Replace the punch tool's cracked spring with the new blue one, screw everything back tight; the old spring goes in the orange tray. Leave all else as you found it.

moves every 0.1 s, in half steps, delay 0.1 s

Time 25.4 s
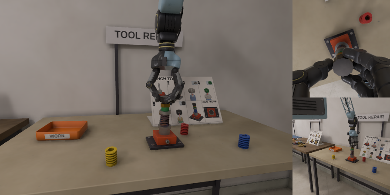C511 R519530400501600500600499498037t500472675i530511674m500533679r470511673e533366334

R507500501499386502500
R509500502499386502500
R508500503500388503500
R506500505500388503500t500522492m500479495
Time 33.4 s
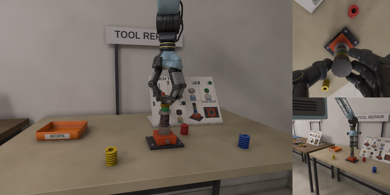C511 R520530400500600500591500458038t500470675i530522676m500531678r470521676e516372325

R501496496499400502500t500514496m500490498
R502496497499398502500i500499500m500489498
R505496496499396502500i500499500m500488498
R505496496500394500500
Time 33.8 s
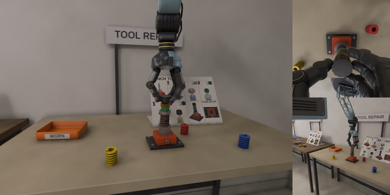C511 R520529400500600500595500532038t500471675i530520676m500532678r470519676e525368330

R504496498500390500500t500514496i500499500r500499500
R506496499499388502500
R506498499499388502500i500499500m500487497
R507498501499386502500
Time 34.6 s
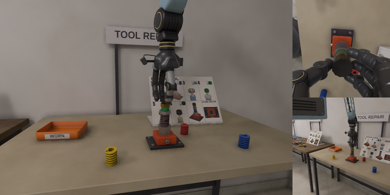C511 R520529399501600501460500592037t500471676i530519676m500532679r470518676e547364340

R502498507497386500500
R501498506500386500500
R499498504502388501500
R498498506500390500500
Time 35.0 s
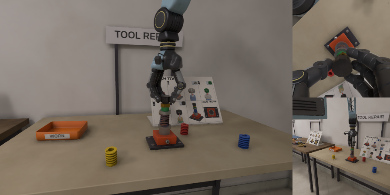C511 R520529399500600501405500532037t500471676i530519676m500531679r470518676e558366344

R498498506500392500500
R496498505499394502500
R496498505499396502500
R495498504500398500500
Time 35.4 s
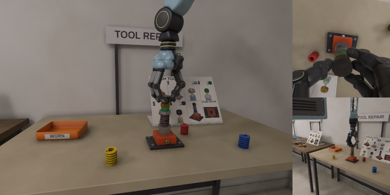C511 R521529400500600500414500448037t500471676i530519676m500532679r470518676e570369348

R495498504500400500500
R494500501502400501500
R496500499502402501500
R497500498500402500500
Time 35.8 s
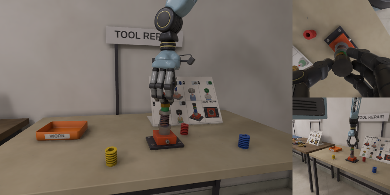C511 R521529400500600500462500407037t500471676i530519676m500532679r470518676e579373351

R495500496500404500500e550532514
R496500495500404500500e579554518
R496500495499402502500e601578520
R498500496499404502500m500487497e603596517
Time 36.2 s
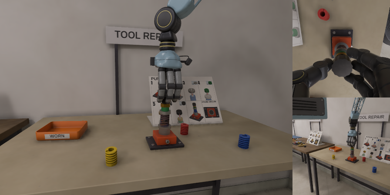C511 R520529400500600500532499405037t500471676i530519676m500531679r470518676e594384354

R498500496502434501500e575570507
R499500494502472501500
hold
hold
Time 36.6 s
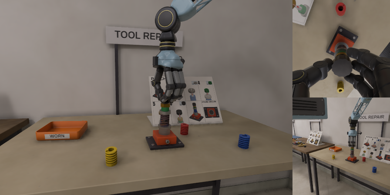C511 R520529400500600500558500419037t500471676i530519676m500531679r470518676e603393355

R501498496t500512496m500489497
R500496497500504500500t500505499m500495499
R500496497500508500500t500499500m500501500
R501498496500518500500i500501500r500501500
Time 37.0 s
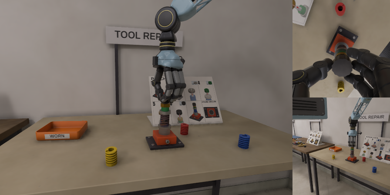C511 R520529400500600500556500417039t500470676i530519676m500532679r470518676e603393355

R499498494500550500500i500502500m500501500r500502500e458454495
R500500497500582500500t500500499m500501500e416416488
R501498498500596500500t500499499i500503500m500503500r500503500e389404480
R503498500500598500500t500496500i500508501m500505500r500508501e392422477
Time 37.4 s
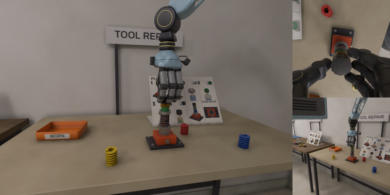C511 R520529399500600500508500400044t500466676i530521676m500533679r470520676e588379353

R503496502500598500500t500492499i500514501m500507499r500515501
R503496502500598500500t500492499i500513501m500505499r500514501
R502498501500598500500t500496500i500509501m500502500r500510501
R500500500498600499500t500501500m500499500
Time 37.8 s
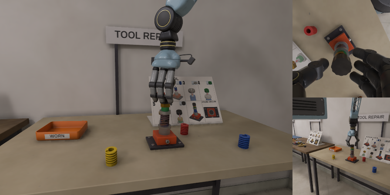C511 R520529400499600500439500421057t500459675i530534677m500539678r470534677e575371350

R498500499498600499500i500502501m500497500
R500500500500602500500
R500500500500604500500t500501500i500501500
R500498500500606500500
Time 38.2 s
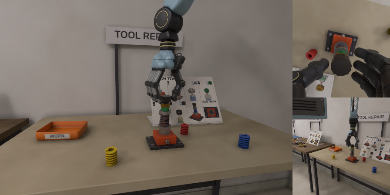C511 R520529400499600500401499486053t500461676i530536678m500537678r470536678e565367347

R500500500500606497500
R500500500500608497500
R498500499500610500500
R500500500500610500500r500501500
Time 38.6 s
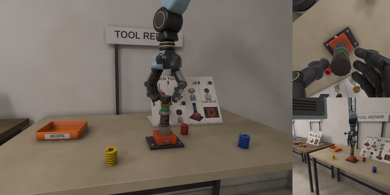C511 R520529400500600500422500562053t500461676i530536678m500537678r470536678e554365343

R502498501500610500500e440496476
R500498500501612498500
R498500499501612498500
R501500498500610500500
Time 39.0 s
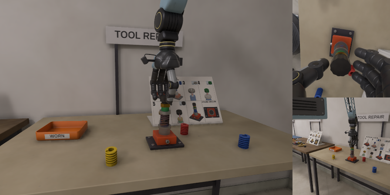C511 R520529400500600500494500600053t500461676i530536678m500537678r470537678e541365337

R503500500500610500500
R501500498500610500500
R500500497501608498500
R501500498501606498500
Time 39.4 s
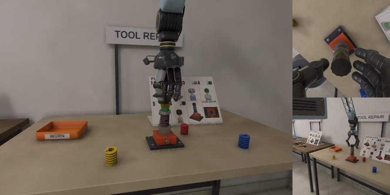C511 R520529400500600500569500572053t500461676i530536678m500537678r470537678e531366333

R500500500500606500500
R500498500500604500500
R500498500500602500500
R501500498501600498500
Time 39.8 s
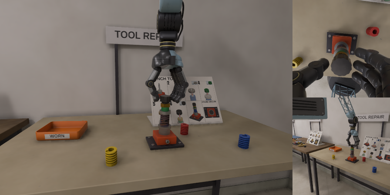C511 R520529400499600500600501502053t500461676i530536678m500537678r470537678e522369328

R503500500501598498500
R503500500500598500500
R501500498500598500500e452530473
R501502498498596499500e426552455
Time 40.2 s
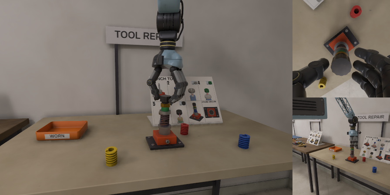C511 R521529400499600500575500434052t500461676i530536678m500537678r470537678e512374322

R500502500498596499500e408578442
R497502500501596498500e408594436
R499502502501578498500t500503500i500497500m500497500r500497500e429584445
R500500500500538500500t500506500i500494500m500493500r500494500
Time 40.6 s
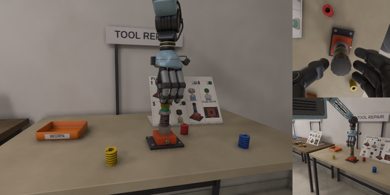C511 R520529400500600500518500402052t500462676i530536678m500536678r470536678e495391310

R502500501500506500500t500509500i500490500m500490500r500491500
R503500502502488501500t500511500i500489500m500489500r500489500
R503500500500468500500t500511500i500488500m500500499r500489500e513482510
R501500498500436500500t500501500i500501500m500497499r500501500e544442534
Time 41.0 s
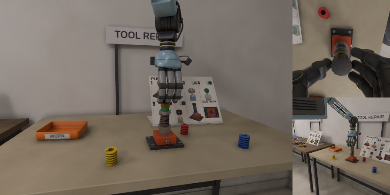C511 R520529400500600500524500403039t500469676i530524678m500531679r470525678e495390311

R502502497500412500500t500506497i500501499m500494498r500501499e577414557
R504500498500402500500t500511496i500499499m500490498r500499499e597410565
R501498498500400500500t500514495i500495498r500496498e587434554
R498496499500402500500t500516496m500491498r500495499
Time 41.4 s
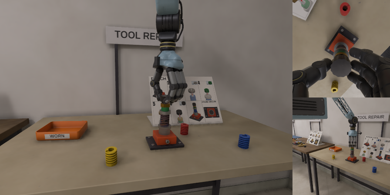C511 R520529400500600500580500440038t500469676i530523677m500530678r470524677e512374323

R500496497500402500500i500496499m500490498
R502498497500400500500t500514496m500488498
R502496497499400502500m500487497
R502498497499398502500r500499500
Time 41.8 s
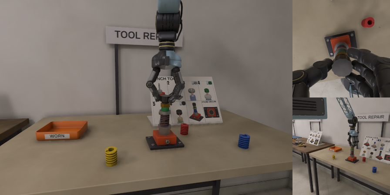C511 R520529400500600500600500510037t500471676i530519676m500531679r470521676e521369328

R504498498500394500500t500514496i500499500m500486497r500498500
R503498500500394500500
R503498500497394500500
R504498501497392500500
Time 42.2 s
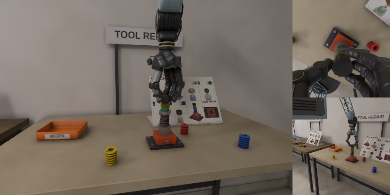C511 R520529400501600500564500577037t500471676i530518676m500532679r470519676e531366333

R503500502499390502500
R503498502499388502500
R502498504499388502500
R502500504500388500500
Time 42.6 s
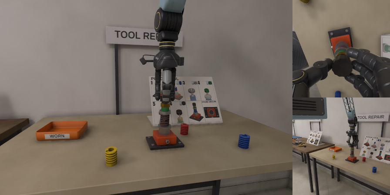C511 R520529400501600500487500599037t500471676i530518676m500531679r470519676e542364338

R500498503500386500500
R499498504499386502500
R499500504499388502500
R499500504499388502500
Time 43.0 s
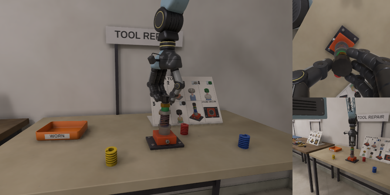C511 R520529400500600500417500556037t500471676i530518676m500531679r470519676e553365342

R498500503500390500500
R498500503500392500500
R496500502500392500500
R496500502500392500500
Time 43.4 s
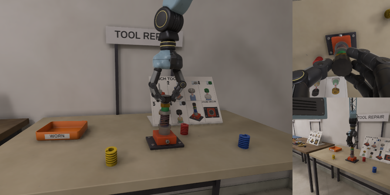C511 R520529400500600500402500479037t500471676i530518676m500531679r470519676e565367346

R497500500500394500500
R496500499500396500500
R496500499500398500500
R495500496500402500500
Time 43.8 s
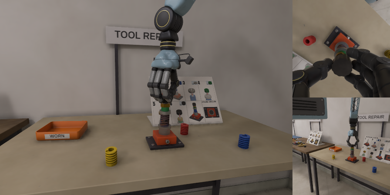C511 R521529400500600501445500416037t500471676i530518676m500531679r470519676e575371350

R495500496500402500500
R496500495498402499500e562534515
R498502493498402499500e590562521
R499502494499402502500e607584522
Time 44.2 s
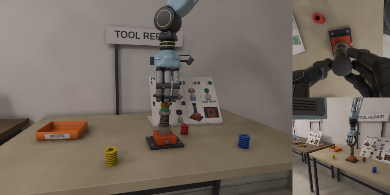C511 R520529400501600500514500401037t500471676i530518676m500531679r470519676e589379353

R499502494499404502500e606596516
R499502494500434500500e571574509
R499502494500474500500
hold
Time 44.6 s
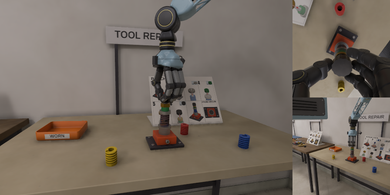C511 R520529400500600500558500419037t500471676i530518676m500531679r470519676e603393355

hold
R501502496t500508497m500491498
R501502496500502500500t500501500m500498500
R501502496500508500500t500499500i500501500m500501500r500501500
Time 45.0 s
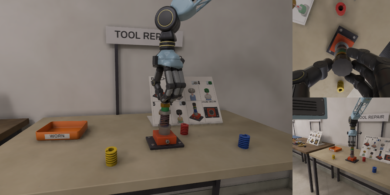C511 R520529400500600500558500418038t500470676i530518676m500532679r470519676e603393355

R501502496500520500500
R501504496500552500500t500499500i500502500m500501500r500502500e458454495
R501502498500580500500i500502500m500501500r500502500e416416488
R500498500498596499500t500497500i500505500m500504500r500505500e389406480
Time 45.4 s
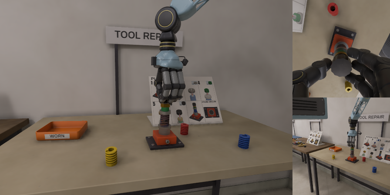C511 R520529400500600500526500404042t500467676i530520676m500533679r470520676e594384354

R503498500498600499500t500494499i500512501m500506499r500512501e390422476
R503496502500598500500t500491499i500514502m500506499r500514502
R502496501500596500500t500494499m500502499
R500498500500598500500t500498500i500507501m500499499r500506501
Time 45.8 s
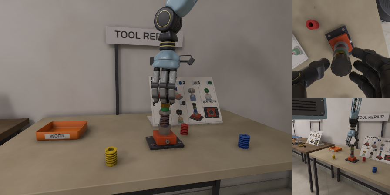C511 R520529400499600500455500411055t500460676i530533678m500539679r470533678e577372350

R498500499501600498500t500501500r500503500
R498498499500600497500
R500498500500602500500
R502500501500604500500
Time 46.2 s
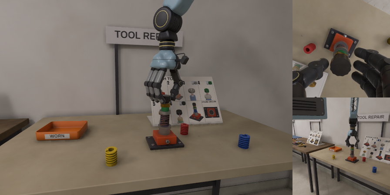C511 R520529400500600500406500466053t500461676i530536678m500537678r470536678e567368347

R502500501500606500500
R498500499500606500500
R500498497500608500500
R501498498500610500500
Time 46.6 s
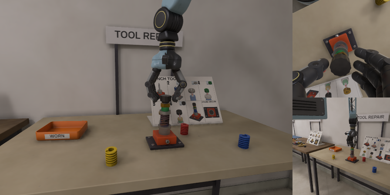C511 R520529400500600500410500544053t500461676i530536678m500537678r470536678e556365343

R503498500500610500500
R501500498500610500500
R501500498500612500500
R501500498500612500500
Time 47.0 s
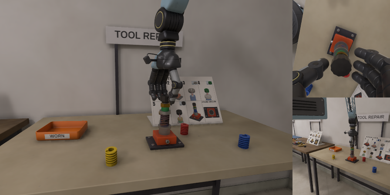C511 R520529400500600500473500596053t500461676i530536678m500537678r470536678e546364339

R500500500500610500500
R500500500498610499500
R498500499498610499500
R498500499501608498500
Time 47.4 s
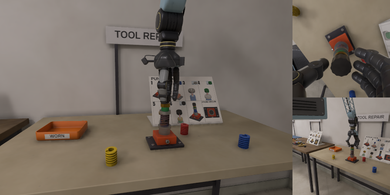C511 R520529400500600499553501585053t500461676i530536678m500537678r470536678e535365334

R500500500501606498500
R500500500500606500500
R501502498500604500500
R503502500501602498500
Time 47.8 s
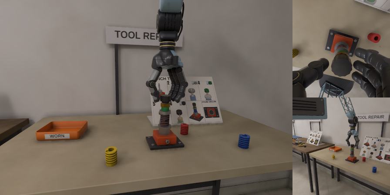C511 R520529400500600499598501521053t500461676i530536678m500537678r470536678e525368330

R502500501501600498500e448520472
R500498500500598500500
R500500500500598500500
R501500498501598498500e448530470
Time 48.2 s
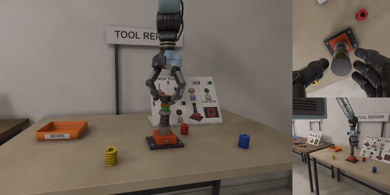C511 R520529400499600500586500449053t500461676i530536678m500537678r470536678e515372324

R502500497501596498500e424552454
R501500498500596500500e408578442
R500500500500596500500e408596436
R499500502501578498500t500503500i500497500m500497500r500497500e431584449
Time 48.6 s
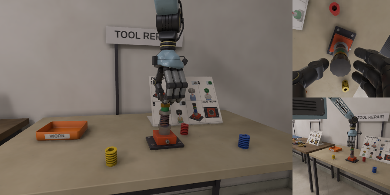C511 R520529400499600500530500405053t500461676i530536678m500537678r470536678e498387313

R500500503501538498500t500506500i500494500m500494500r500494500
R502500501500504500500t500510500i500491500m500491500r500491500
R504500501500488500500t500511500i500489500m500489500r500489500e500502500
R503502500500470500500t500512500i500489500m500493500r500488500e513482510
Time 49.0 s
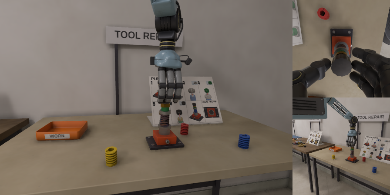C511 R520529400500600500517500401040t500468676i530528678m500531678r470528678e494392310

R501502498500436500500t500502500i500501500m500499500r500501500e546444538
R503502500500412500500t500507497i500501499m500496498r500501499e579416561
R504502498500402500500t500512495i500500498m500493497r500500498e597410565
R501500498500400500500t500514495i500496499m500491498r500496499e590432557
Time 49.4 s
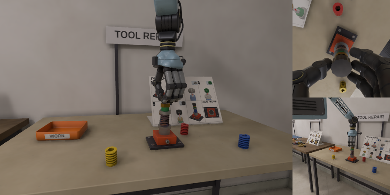C511 R521529400500600500568500426039t500469676i530525677m500531678r470525677e508377320

R500498497498400499500t500515495i500495499m500490498r500496499
R500496497498402499500t500514496
R502498497499402502500r500498500
R502498497499400502500
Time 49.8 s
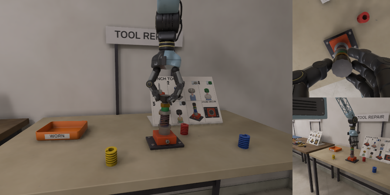C511 R520529400500600500600500491039t500471675i530521676m500532678r470521676e519370327

R504498498499396502500t500514496i500499500m500487497r500498500
R504498498500394500500
R504498498500394500500
R504498501499394502500
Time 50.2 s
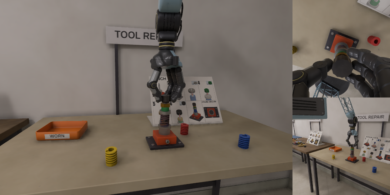C511 R520529400501600500578499563038t500471675i530520676m500532678r470520676e529366331

R506498502499392502500t500513496
R506498502500390500500
R505500504500388500500
R505500504500386500500
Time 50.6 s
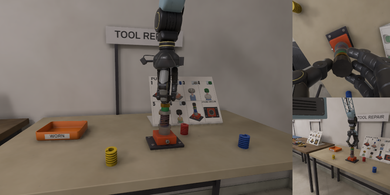C511 R520529400501600500507500600038t500471676i530520676m500532678r470519676e539365336

R504498505499386502500
R504500505499388502500
R502500507500388500500
R501500506500388500500
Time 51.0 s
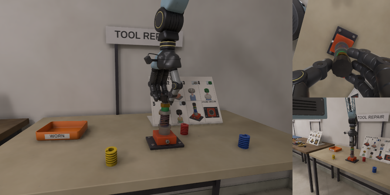C511 R520529399500600500431500572038t500470676i530520676m500532678r470519676e551364341

R499500507500388500500
R499498507500390500500
R498498506500390500500
R499498504500392500500
